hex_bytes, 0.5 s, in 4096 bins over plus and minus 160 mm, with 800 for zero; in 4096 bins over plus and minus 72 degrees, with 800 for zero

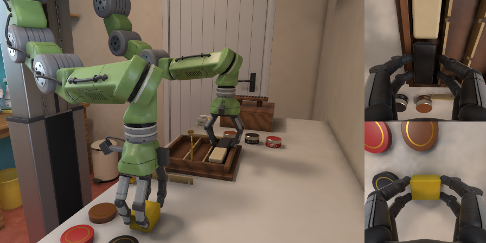R -75 302 445, 0 100 0, 31 0 95, 52, tips 19 -33 146, 18 35 147, -18 34 147, -18 -33 146. L 139 283 798, 0 100 0, -95 0 32, 48, tips 18 32 147, 18 -32 147, -18 -32 146, -18 32 147. Base. Camera 333, 0 26 97, 100 0 0

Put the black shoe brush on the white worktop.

800800800800800800B5C80080080080080080080080080080080080080B7FD7FF800800800BB78007978018008658038008617FF80078A801800800800
